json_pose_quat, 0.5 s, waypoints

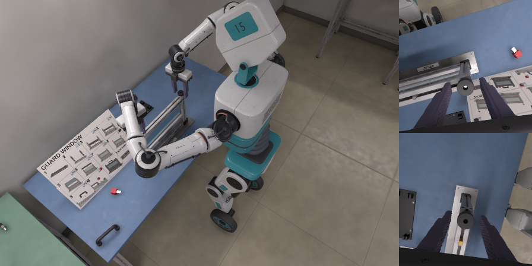R 411 32 1021, 0 0 -100, -100 -4 0, 58. L 415 362 1021, 0 0 -100, 14 99 0, 58. Base. Camera -267 805 2116, 34 -46 -82, -82 -58 -1
{"right": {"position": [0.411, 0.032, 1.021], "rotation": [0.001, 0.721, -0.693, 0.000], "gripper": 0.058}, "left": {"position": [0.415, 0.362, 1.021], "rotation": [0.002, 0.070, 0.998, -0.001], "gripper": 0.058}, "base": [0.000, 0.000, 0.000]}

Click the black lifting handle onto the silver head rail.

{"right": {"position": [0.404, -0.028, 1.061], "rotation": [0.000, 0.781, -0.624, 0.000]}, "left": {"position": [0.401, 0.408, 1.055], "rotation": [0.002, -0.073, 0.997, -0.001]}}
